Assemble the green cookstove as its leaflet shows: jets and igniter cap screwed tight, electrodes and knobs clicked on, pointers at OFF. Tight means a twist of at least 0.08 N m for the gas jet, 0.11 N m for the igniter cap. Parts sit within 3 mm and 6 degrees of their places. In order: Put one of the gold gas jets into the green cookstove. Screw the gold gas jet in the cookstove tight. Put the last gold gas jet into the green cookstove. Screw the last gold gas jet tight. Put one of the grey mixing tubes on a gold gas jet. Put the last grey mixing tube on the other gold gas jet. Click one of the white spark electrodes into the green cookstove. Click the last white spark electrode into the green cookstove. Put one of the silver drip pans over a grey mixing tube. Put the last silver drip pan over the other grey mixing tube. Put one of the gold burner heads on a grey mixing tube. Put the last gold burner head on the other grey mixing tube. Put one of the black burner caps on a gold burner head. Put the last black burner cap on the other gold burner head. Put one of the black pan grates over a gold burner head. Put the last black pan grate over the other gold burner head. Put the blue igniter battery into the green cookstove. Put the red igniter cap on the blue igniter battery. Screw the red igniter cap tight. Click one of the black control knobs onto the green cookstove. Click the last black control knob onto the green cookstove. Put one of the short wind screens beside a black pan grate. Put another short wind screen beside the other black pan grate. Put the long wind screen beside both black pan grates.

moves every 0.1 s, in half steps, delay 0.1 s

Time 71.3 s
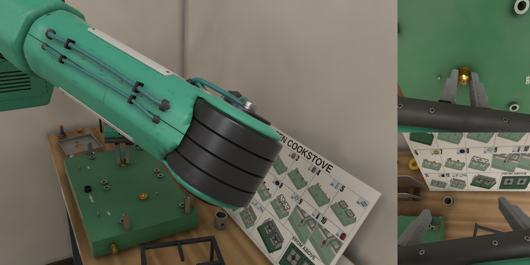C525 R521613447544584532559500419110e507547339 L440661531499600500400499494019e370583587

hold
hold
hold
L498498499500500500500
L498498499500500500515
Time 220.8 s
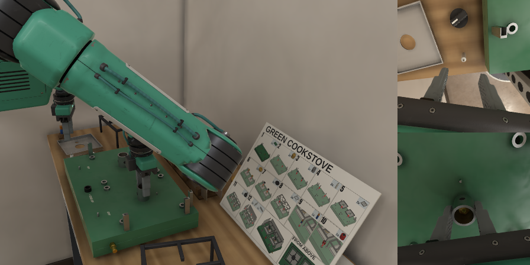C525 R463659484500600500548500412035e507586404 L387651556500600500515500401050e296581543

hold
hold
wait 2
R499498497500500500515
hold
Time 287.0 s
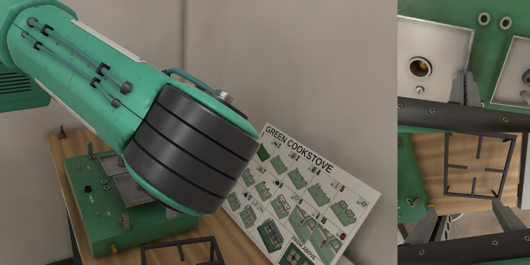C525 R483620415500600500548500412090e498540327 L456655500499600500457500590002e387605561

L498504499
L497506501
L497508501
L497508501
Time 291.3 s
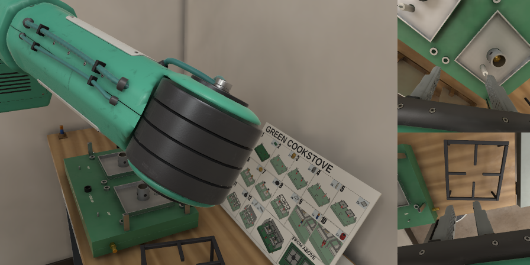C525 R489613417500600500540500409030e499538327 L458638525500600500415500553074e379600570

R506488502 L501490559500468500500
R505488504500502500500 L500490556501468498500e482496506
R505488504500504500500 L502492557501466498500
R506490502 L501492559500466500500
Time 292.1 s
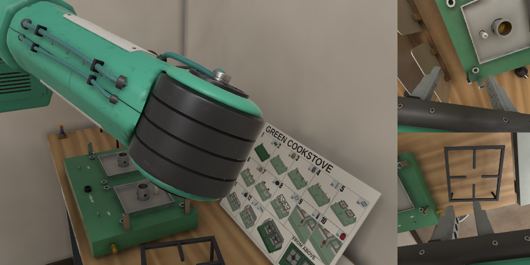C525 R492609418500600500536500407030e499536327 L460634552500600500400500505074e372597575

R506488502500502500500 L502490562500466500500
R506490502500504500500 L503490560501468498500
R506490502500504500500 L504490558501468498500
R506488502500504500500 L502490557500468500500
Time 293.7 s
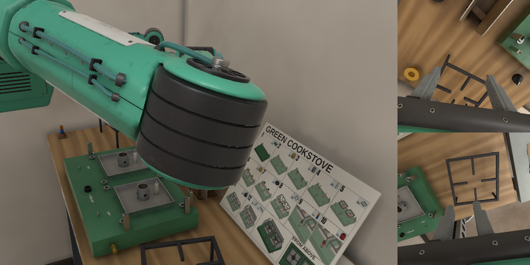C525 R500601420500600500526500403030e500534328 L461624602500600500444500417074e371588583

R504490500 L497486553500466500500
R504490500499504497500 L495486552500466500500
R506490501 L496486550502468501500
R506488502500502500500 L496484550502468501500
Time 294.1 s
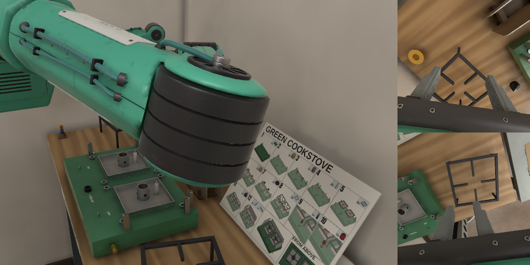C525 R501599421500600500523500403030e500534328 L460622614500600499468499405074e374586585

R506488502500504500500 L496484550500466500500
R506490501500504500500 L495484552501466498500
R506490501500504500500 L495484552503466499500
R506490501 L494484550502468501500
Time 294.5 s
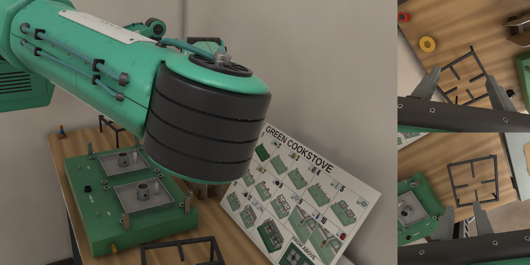C525 R503597421500600500521500402030e501533329 L460619626500600500493500400074e377584586

R506490501500504500500 L493484551500468500500
R506488502 L493484553500468500500
R507488503500502500500 L494484554500468500500
R507488503500504500500 L495484552500466500500
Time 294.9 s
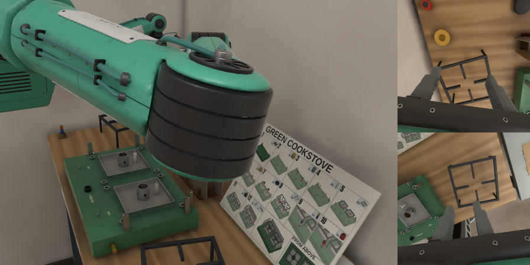C525 R505594422500600500518500402030e502533329 L459616638500600499518499402074e381581588

R506490502 L494486550502468501500
R506490501500502500500 L494486545503472499500
R504492500500502500500 L494488541503474499500
R503494499 L496490529502480501500
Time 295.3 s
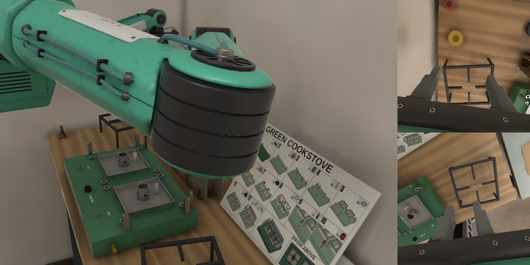C525 R507592423500600500516500401030e502532330 L458613649500600500540500408074e387576590

R500496500500502500500 L497492516500488500500
L497496507
hold
hold
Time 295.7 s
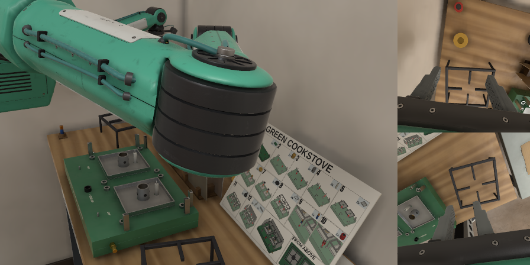C525 R507592423500600499515500401030e503532330 L458612653500600499547500412074e389574591

hold
hold
L499498497
L500498496
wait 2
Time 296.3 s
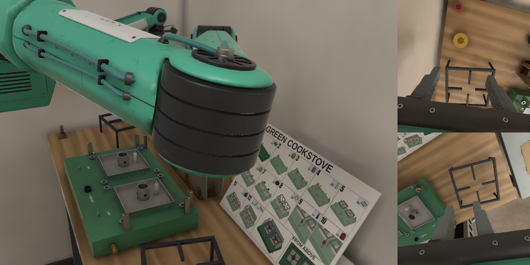C525 R507592423500600500515500401030e503532330 L458612653500600500547500412074e389574591

hold
R497502497 L499502497
R499510497e502508501 L499510497e508512497
R498524499e502522501 L498522499e507526499
R498536499e501538503 L498534499e506538501
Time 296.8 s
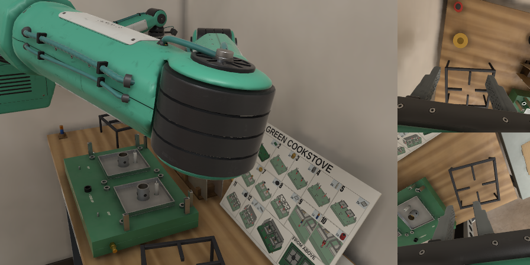C525 R507594423500600500515500401030e502533330 L458614652500600500547500412074e389575591

R498544499e501546503 L498544499e505544498
R498554499e501548503 L499554497e505546498
R498550499e501546503 L499550497e505544498
R498542499e501544503 L498542499e504542500
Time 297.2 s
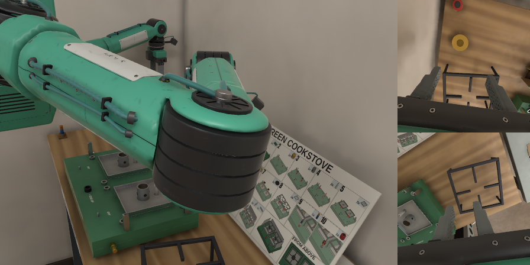C525 R507605423500600500515500401030e503542330 L458625653500600499547500412074e390585591

R498542499e502544501 L498540499e504542500
R498542499e502546501 L497540497e504542500
R499540497e502544501 L499538497e504540500
R499540497e502542501 L498538499e506540501
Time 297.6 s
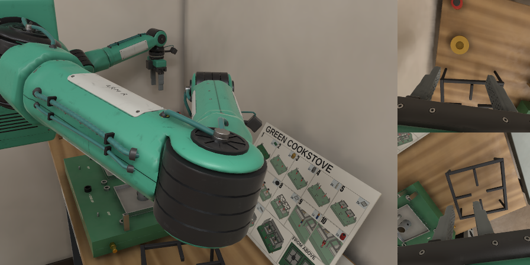C525 R507614423500600500515500401030e503552330 L458635652500600500547500412074e389594591

R498540499e502544501 L498540499e506542501
R498544499e501546503 L499544497e505542498
R498538499e501542503 L498538499e504538500
R498534499e502540501 L498534499e504538500
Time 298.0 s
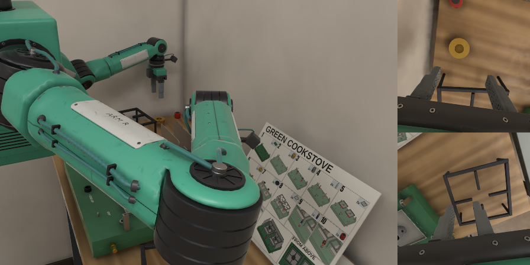C525 R507624423500600500515500401030e503561330 L458644652500600500547500412074e390604591

R496528498e502538501 L498526499e506536502
R498518499e502528501 L499516497e506526502
Le504508500
hold
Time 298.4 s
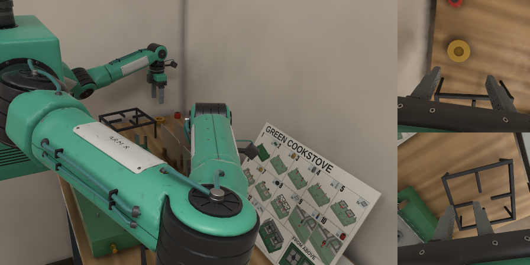C525 R507629423500600500515500401030e503569330 L458649653500600500547500412074e390612591

hold
R497502497
hold
L498504499
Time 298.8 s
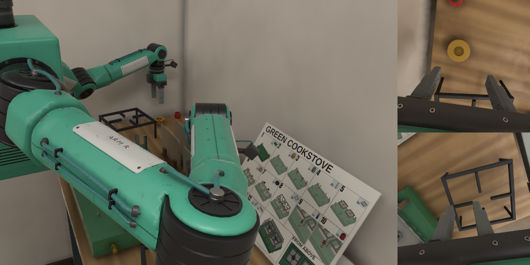C525 R507629423500600500515500401030e503569330 L458649653500600500547500412074e390612591

L498514504
L499526508
L502536512
L502544512502498501500
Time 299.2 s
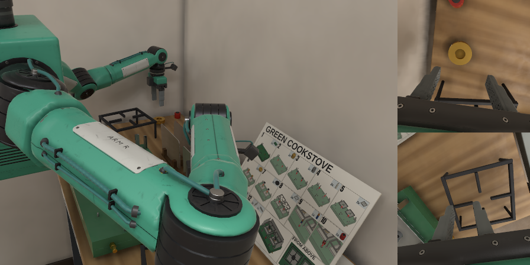C525 R507629423500600500515500401030e503569330 L458654654500600499547500412074e390612591

L502552512
L501554509
L500554504
L500552500
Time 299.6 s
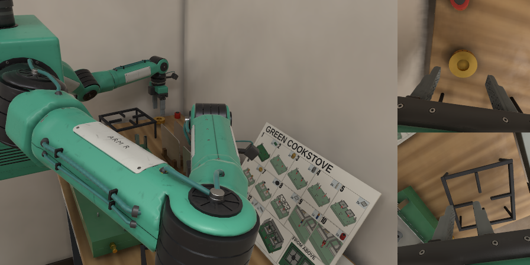C525 R507629423500600500515500401030e503569330 L459666657499600500548500412074e394612590

L498548499
L498540499
L498528499
L496518498
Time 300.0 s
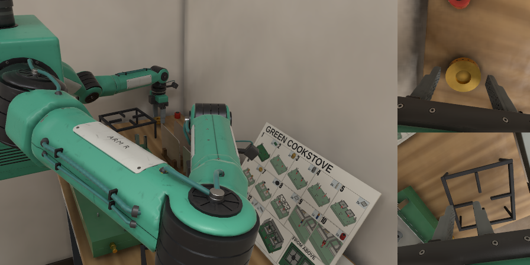C525 R507629423500600500515500401030e503569330 L459676657499600500548500412074e396614588

hold
hold
L499498497501500498460
L499498497500500500460
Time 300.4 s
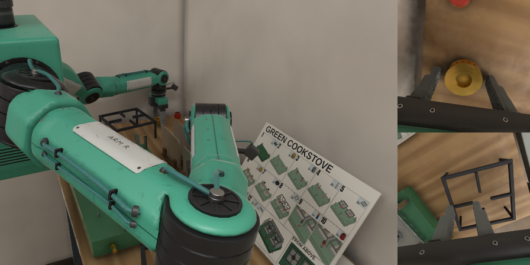C525 R507629423500600500515500401030e502569330 L459678657500600500548500412073e397614587

L498498499500500500460
L498498499500500500490
L496498498500500500490
L498498499500500500490
hold
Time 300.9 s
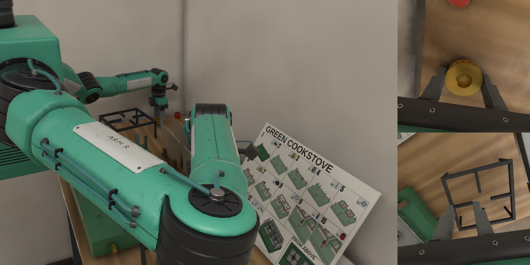C525 R507629423500600500515500401030e503569330 L459678657500600500548500412055e396614587

L499498497
hold
hold
hold
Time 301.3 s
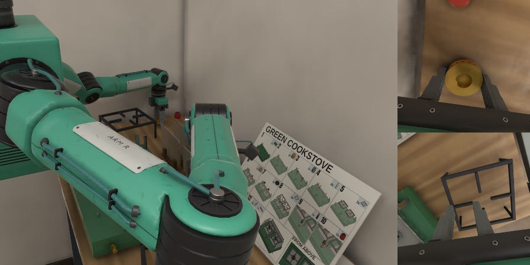C525 R507629423500600500515500401030e503569330 L459678657500600500548500412055e397614587

L496478498
L496456500
R498498499 L497438501
L501424498
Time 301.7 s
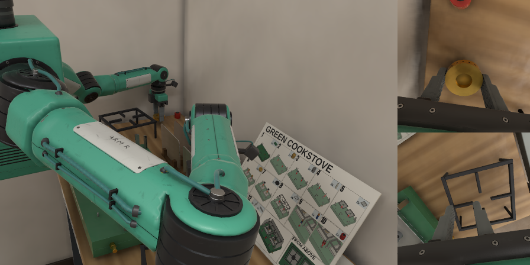C525 R507629423500600499515500401030e502569330 L458672657500600500548500412055e395614588

L501414498
L500412496
L498416484
L494422467
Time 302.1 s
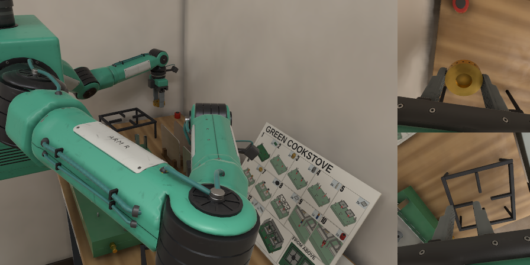C525 R507629423500600499515500401030e503569330 L459654656500600500548500412055e393611591

L488446441
L482472419
L481488412e447530491
L483494412498502499500e438508504
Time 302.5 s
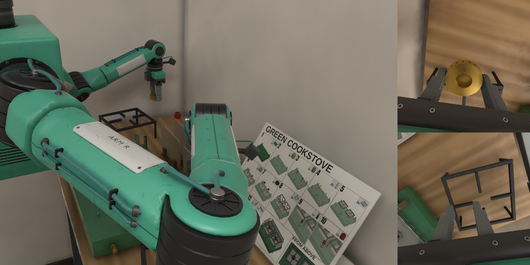C525 R507629423500600499515500401030e503569330 L456644643500600501548501412055e386615590

L483496412e434492511
L484496410e436480516
L486498409e442470519
L490500411e452464521
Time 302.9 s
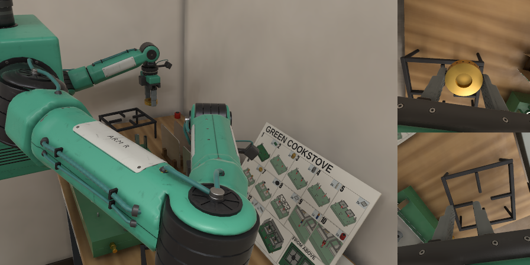C525 R507629423500600499515500401030e503569330 L453643623500600501547501412055e370614592

L489500408498502499500e460458522
L488498406e467468516
L485496407e479490504
L485498409e484492502
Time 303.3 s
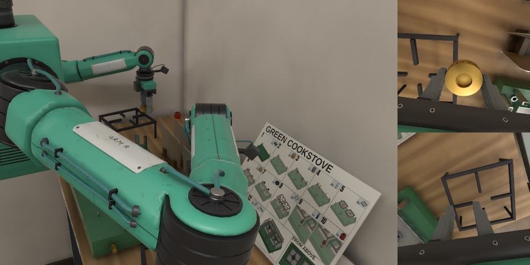C525 R507629423500600499515500401030e503569330 L451643604500600501546501411055e360606596

L486498409e490488504
L487496412e500498500
L485496407497502501500
L485498407e507506499
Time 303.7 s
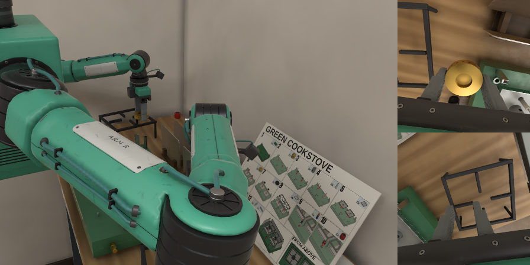C525 R507629423500600499515500401030e503569330 L448642584500600501546501411055e357605596

L485498409e509496504
L485496413e514502502
L486494411e523500503
L487494408498502499500e530504500
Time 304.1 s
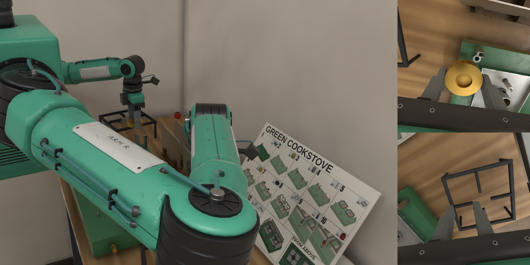C525 R507629423500600499515500401030e503569330 L445642564500600500546500411055e359606596

L487494408e539502501
L487496408e544498504
L484498410e549500501
L483502417500502500500e550498500
